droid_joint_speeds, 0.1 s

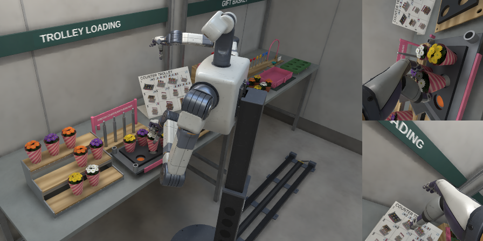R joints 88 82 -82 114 -145 69 -109, 578 -481 485, 37 -21 -91, 78 -45 43, 96, tips 15 -12 123, 21 106 124, 4 106 125, -13 107 122, -28 104 102. L joints 9 12 -60 117 -12 -76 -1, 380 -48 163, 35 24 -91, -56 83 0, 62, tips 16 -8 125, 24 -85 126, 6 -86 125, -10 -43 56, -22 -42 51. Torso joints 932. Base. Camera -211 1174 1132, 29 -80 -53, -93 -37 6

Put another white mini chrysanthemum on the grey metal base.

[0.00, 0.02, 0.00, 0.00, 0.01, -0.02, -0.01, 0.00, 0.000, 0.000, 0.000, 0.000, 0.000, 0.000, 0.000, 0.000, 0.000, 0.000, 0.000, 0.000, 0.000, 0.000, 0.000, -0.01, -0.03, -0.03, -0.03, -0.04, 0.01, 0.02, 0.51, 0.000, 0.000, 0.000, 0.000, 0.000, 0.000, 0.000, 0.000, 0.000, 0.000, 0.000, 0.000, 0.000, 0.000, 0.000, 0.000, 0.000, 0.000, 0.00]
